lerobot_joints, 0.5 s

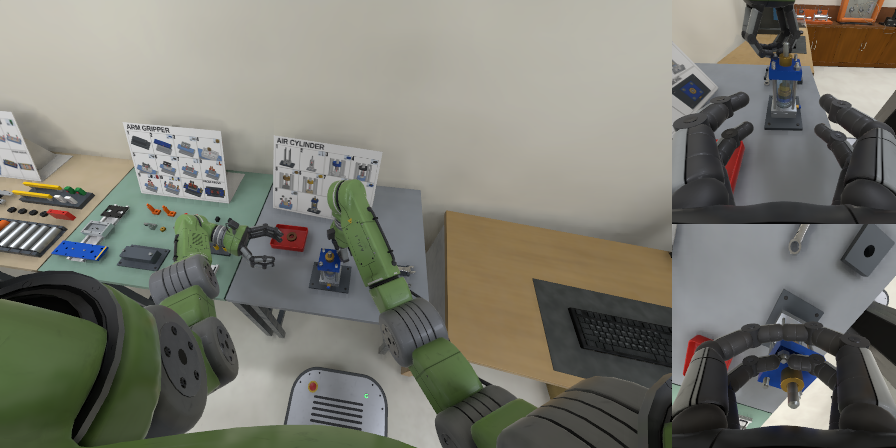R joints -30 3 54 50 129 136 -51, 491 42 151, 0 0 -100, -87 -50 0, 0, tips 19 -6 129, 18 4 129, -18 11 131, -18 -13 131. L joints 39 16 45 8 135 -165 42, 461 258 160, 0 -97 -26, -100 0 0, 72, tips 18 44 147, 18 -44 147, -18 -43 147, -18 44 146. Torso joints 811. Base. Camera 106 12 828, 58 8 -81, 14 -99 0
{"right_j1.pos": -30.2, "right_j2.pos": 3.2, "right_j3.pos": 54.0, "right_j4.pos": 49.7, "right_j5.pos": 129.1, "right_j6.pos": 135.8, "right_j7.pos": -50.7, "right_grip.pos": 0, "right_thumb_x.pos": 18.6, "right_thumb_y.pos": -5.7, "right_thumb_z.pos": 128.5, "right_index_x.pos": 18.4, "right_index_y.pos": 4.0, "right_index_z.pos": 128.7, "right_middle_x.pos": -18.4, "right_middle_y.pos": 11.0, "right_middle_z.pos": 131.1, "right_ring_x.pos": -18.4, "right_ring_y.pos": -12.6, "right_ring_z.pos": 130.9, "left_j1.pos": 38.6, "left_j2.pos": 16.2, "left_j3.pos": 45.0, "left_j4.pos": 8.3, "left_j5.pos": 134.6, "left_j6.pos": -165.2, "left_j7.pos": 41.6, "left_grip.pos": 57, "left_thumb_x.pos": 18.4, "left_thumb_y.pos": 44.0, "left_thumb_z.pos": 146.6, "left_index_x.pos": 18.4, "left_index_y.pos": -44.2, "left_index_z.pos": 146.7, "left_middle_x.pos": -18.4, "left_middle_y.pos": -43.4, "left_middle_z.pos": 146.9, "left_ring_x.pos": -18.4, "left_ring_y.pos": 44.3, "left_ring_z.pos": 146.4, "t1.pos": 811.2, "forward.pos": 0.0, "left.pos": 0.0, "turn_left.pos": 0.0}

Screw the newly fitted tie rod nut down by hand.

{"right_j1.pos": -30.4, "right_j2.pos": 2.8, "right_j3.pos": 52.7, "right_j4.pos": 52.5, "right_j5.pos": 127.3, "right_j6.pos": 138.0, "right_j7.pos": -37.1, "right_grip.pos": 0, "right_thumb_x.pos": 18.6, "right_thumb_y.pos": 5.3, "right_thumb_z.pos": 119.5, "right_index_x.pos": 18.4, "right_index_y.pos": -15.0, "right_index_z.pos": 113.7, "right_middle_x.pos": -18.4, "right_middle_y.pos": -14.1, "right_middle_z.pos": 112.1, "right_ring_x.pos": -18.4, "right_ring_y.pos": 12.4, "right_ring_z.pos": 113.0, "left_j1.pos": 38.6, "left_j2.pos": 16.2, "left_j3.pos": 44.9, "left_j4.pos": 8.4, "left_j5.pos": 134.5, "left_j6.pos": -165.1, "left_j7.pos": 41.6, "left_grip.pos": 57, "left_thumb_x.pos": 18.4, "left_thumb_y.pos": 43.9, "left_thumb_z.pos": 146.6, "left_index_x.pos": 18.4, "left_index_y.pos": -44.3, "left_index_z.pos": 146.7, "left_middle_x.pos": -18.4, "left_middle_y.pos": -43.7, "left_middle_z.pos": 146.9, "left_ring_x.pos": -18.4, "left_ring_y.pos": 43.9, "left_ring_z.pos": 147.2, "t1.pos": 811.2, "forward.pos": 0.0, "left.pos": 0.1, "turn_left.pos": 0.0}
